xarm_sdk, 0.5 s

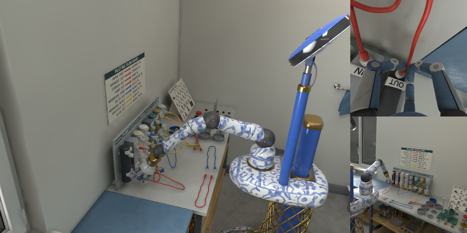R 732 225 80, 50 -1 -87, 5 100 2, 1, tips 0 -12 134, 2 3 131, -6 8 131. Base. Camera 172 1535 1158, 24 -87 -43, -96 -27 2
arm.set_servo_cartesian([732.0, 225.4, 80.3, 178.6, 29.7, 176.3])
arm.set_gripper_position(7)
arm.move_thumb(0.0, -12.2, 133.5)
arm.move_index(2.3, 2.9, 131.1)
arm.move_middle(-6.0, 7.7, 131.4)
base.move(0.0, 0.0, 0.0)

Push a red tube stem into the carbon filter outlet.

arm.set_servo_cartesian([709.5, 223.3, 83.7, 178.6, 29.7, 176.4])
arm.set_gripper_position(155)
arm.move_thumb(0.0, 14.0, 109.8)
arm.move_index(-23.7, -13.9, 97.4)
arm.move_middle(20.0, -11.4, 99.4)
base.move(-0.6, -0.2, 0.0)
